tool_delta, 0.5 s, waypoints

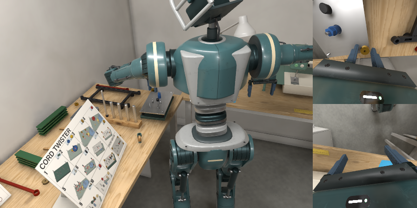R 508 758 1192, 0 100 0, -100 0 -3, 110. L -80 804 1391, 1 100 0, -78 0 63, 36. Base. Camera 869, -4 55 83, 100 7 0

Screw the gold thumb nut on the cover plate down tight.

L500500500500500446500 B500500500
